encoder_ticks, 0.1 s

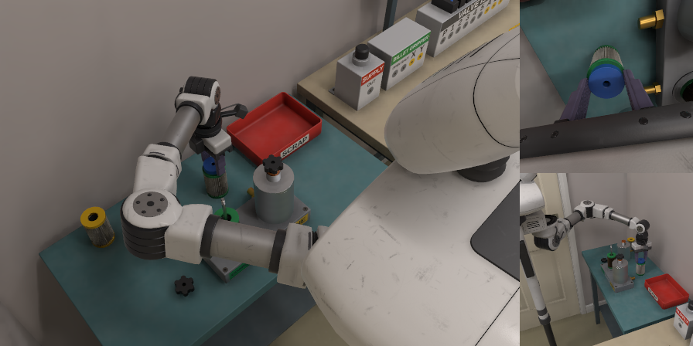R joints -40 96 98 99 85 81 -144, 753 -82 106, 0 0 -100, -100 8 0, 47. Torso joints 670. Base. Camera 63 401 1091, 46 -42 -78, -71 -70 -4
1595,3144,3169,3177,3016,2966,411,47,670,0,0,2048

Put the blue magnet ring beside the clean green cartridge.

1595,3142,3171,3177,3018,2964,411,37,670,0,0,2048
